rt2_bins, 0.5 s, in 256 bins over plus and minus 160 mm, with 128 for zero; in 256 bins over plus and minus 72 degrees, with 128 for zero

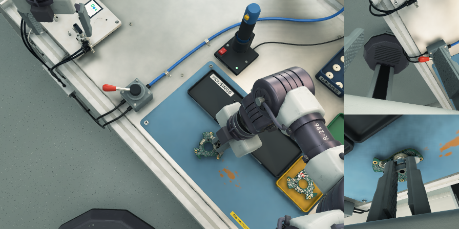R 406 -375 20, -12 29 -95, -89 -45 -2, 14. L 619 -9 197, 0 0 -100, 0 -100 0, 104. Camera 209 -266 862, 31 1 -95, 3 -100 0

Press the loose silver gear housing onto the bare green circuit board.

0 128 129 124 128 130 128 255 128 128 128 128 128 128 0
